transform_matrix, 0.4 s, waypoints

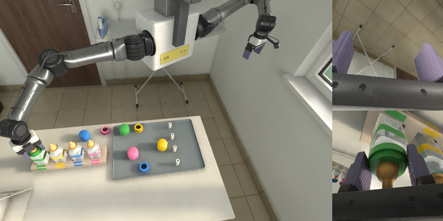R 123 -838 131, -1 1 -100, -13 99 1, 54. L 355 347 369, 0 0 -100, 0 -100 0, 94. Base. Camera 806 -635 940, -50 42 -76, 59 80 5
right matrix: -0.992 -0.128 -0.010 0.123 -0.128 0.992 0.010 -0.838 0.009 0.011 -1.000 0.131; gripper: 0.054
left matrix: 1.000 0.002 0.000 0.355 0.002 -1.000 0.000 0.347 0.000 0.000 -1.000 0.369; gripper: 0.094
base: 0.000 0.000 0.000

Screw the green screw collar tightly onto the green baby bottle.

right matrix: -0.951 0.309 0.000 0.122 0.309 0.951 -0.002 -0.839 0.000 -0.002 -1.000 0.131; gripper: 0.048
left matrix: 1.000 0.002 0.001 0.355 0.002 -1.000 0.000 0.346 0.001 0.000 -1.000 0.370
